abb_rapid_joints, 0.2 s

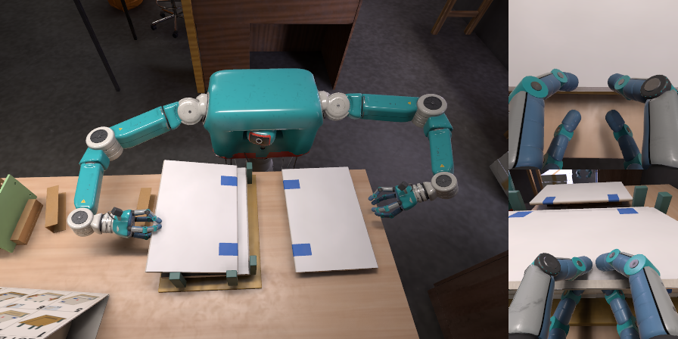R joints 47 80 -41 76 -15 85 -134, 471 -358 117, 0 98 -20, 68 -14 -72, 11, tips 0 -11 121, 13 0 122, 0 14 122, -15 0 122. L joints 56 96 -57 95 -25 74 -134, 420 361 81, -1 -82 -57, -70 -41 59, 41, tips 0 28 123, 28 0 123, 0 -27 123, -27 0 123. Torso joints 332. Base. Camera 854 -97 955, -57 5 -82, 6 100 2
T_ROB_R: MoveAbsJ [46.6,79.6,-40.9,75.8,-14.8,84.7,-133.7], vmax, fine, tool0;
T_ROB_R: g_MoveTo 11.4;
T_ROB_R: Set_thumb [0.0,-10.7,120.7];
T_ROB_R: Set_index [12.7,0.0,121.8];
T_ROB_R: Set_middle [0.0,14.1,122.0];
T_ROB_R: Set_ring [-15.1,0.0,122.3];
T_ROB_L: MoveAbsJ [55.9,95.7,-57.3,95.1,-24.8,73.8,-133.5], vmax, fine, tool0;
T_ROB_L: g_MoveTo 41.3;
T_ROB_L: Set_thumb [0.0,27.6,123.2];
T_ROB_L: Set_index [27.8,0.0,123.3];
T_ROB_L: Set_middle [0.0,-27.1,122.7];
T_ROB_L: Set_ring [-27.3,0.0,122.7];
Set_torso [331.6];
Set_base [0.0,0.0,0.0];

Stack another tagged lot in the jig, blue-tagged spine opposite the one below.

T_ROB_R: MoveAbsJ [46.2,78.5,-41.8,75.2,-17.0,84.4,-134.0], vmax, fine, tool0;
T_ROB_R: g_MoveTo 0.0;
T_ROB_R: Set_thumb [0.0,15.1,99.5];
T_ROB_R: Set_index [-25.3,0.0,85.1];
T_ROB_R: Set_middle [-2.0,-23.8,85.8];
T_ROB_R: Set_ring [24.1,1.0,86.0];
T_ROB_L: MoveAbsJ [55.9,95.7,-57.3,95.1,-24.8,73.9,-133.6], vmax, fine, tool0;
T_ROB_L: g_MoveTo 41.6;
T_ROB_L: Set_index [28.4,0.0,123.2];
T_ROB_L: Set_middle [0.0,-27.4,122.8];
T_ROB_L: Set_ring [-28.5,0.0,123.4];
